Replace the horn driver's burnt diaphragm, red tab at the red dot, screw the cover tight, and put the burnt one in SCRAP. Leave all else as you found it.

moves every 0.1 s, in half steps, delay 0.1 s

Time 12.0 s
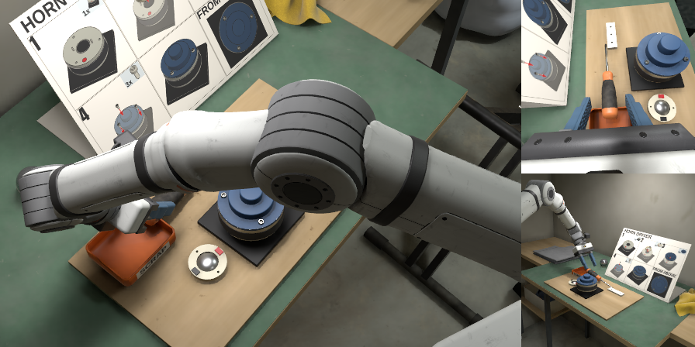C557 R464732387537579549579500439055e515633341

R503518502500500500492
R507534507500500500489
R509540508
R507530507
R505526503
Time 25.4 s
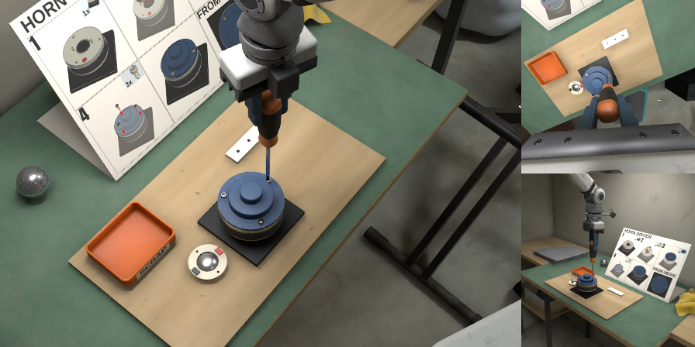C557 R506691396500600500589500545029e566581349

R501500503500626500500
R501498503500624500500
R502498501500624500500
R502498501500626500500
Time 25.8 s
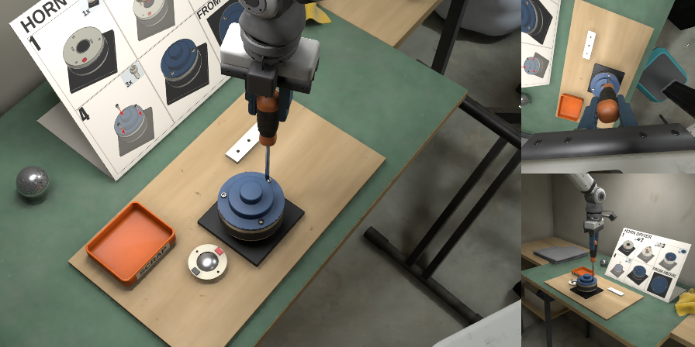C557 R507691396499600500593501463029e567581349

R502500501500626500500
R503498499500626500500
R503498499500626500500
R501498498500626500500
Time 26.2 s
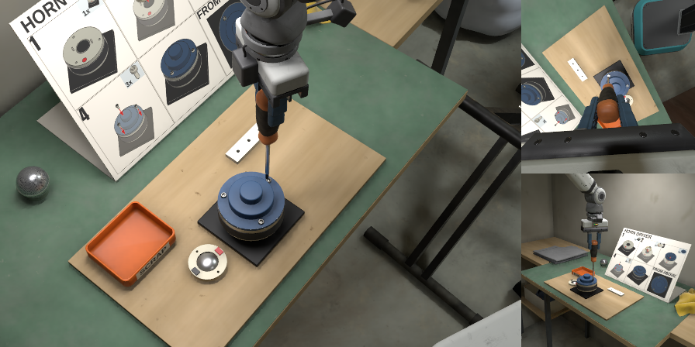C557 R507691395499600501541501409029e567581349

R501500498500626500500
R501500498498626499500
R501500498500624500500
R501500498500624500500
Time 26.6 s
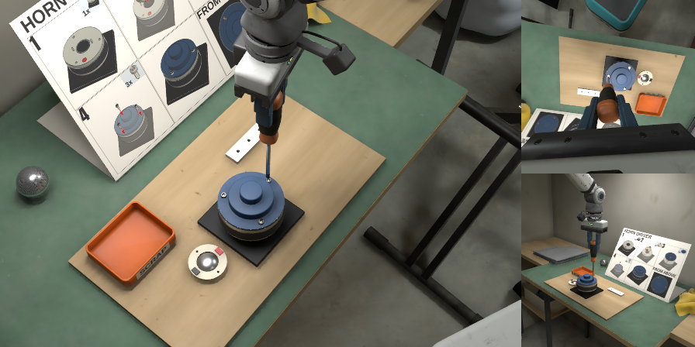C557 R506691395501600501447501415029e567581349

R500500496500626500500
R499500497499626502500
R501500498500626500500
R500500500500626500500
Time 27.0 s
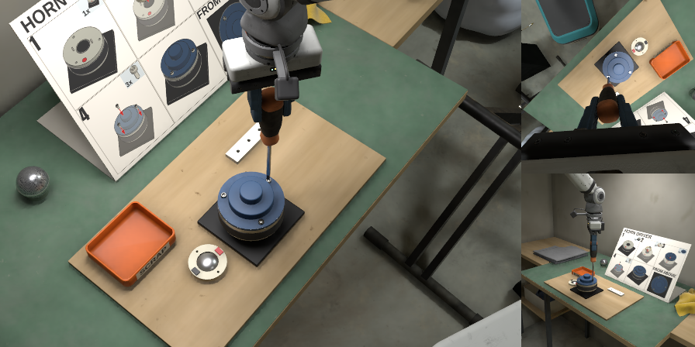C557 R505691395501600500401501485029e567581349

R498500499500626500500
R497502498500626500500
R498502499500618500500
R498504499500578500500
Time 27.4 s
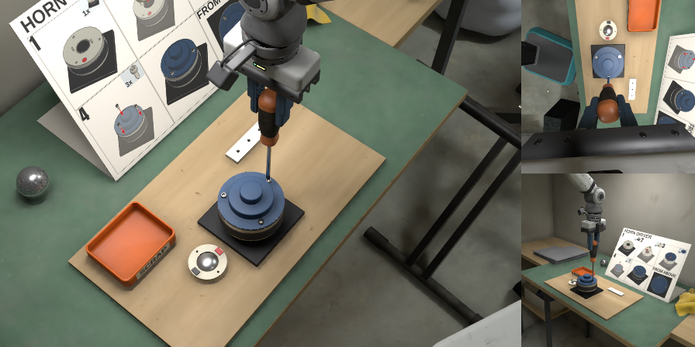C557 R505691395501600499425501566029e567581349

R500504500
R501506498
R501508498500500500500
hold
